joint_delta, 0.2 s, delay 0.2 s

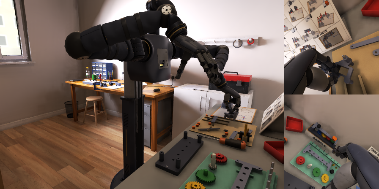R joints 107 89 -86 124 -100 77 -144, 448 -378 314, 0 0 -100, 100 0 0, 96, tips 15 -12 123, 21 106 124, 4 106 125, -13 107 122, -28 104 102. L joints 91 32 -115 117 42 -79 113, 495 111 85, 0 0 -100, -97 -24 0, 4, tips 15 -37 124, 24 -56 125, 6 -56 125, -10 -41 57, -21 -40 52. Torso joints 726. Base. Camera 643 -944 388, -57 79 -22, 81 58 0

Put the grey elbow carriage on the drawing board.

R495501504500499499499500t500500500 L552660482519531507482496t502480492i497510496m499510495r499499498l500499499
